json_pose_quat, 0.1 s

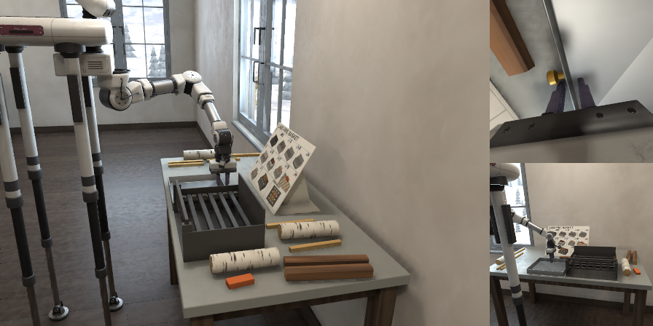R 661 -145 776, 0 0 -100, -100 0 0, 25. Base. Camera 348 -1700 1424, 24 92 -32, 97 -25 2
{"arm": {"position": [0.661, -0.145, 0.776], "rotation": [0.000, -0.706, 0.709, 0.000], "gripper": 0.025}, "base": [0.000, 0.000, 0.000]}

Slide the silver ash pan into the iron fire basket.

{"arm": {"position": [0.661, -0.145, 0.775], "rotation": [0.002, -0.706, 0.708, -0.001], "gripper": 0.000}}
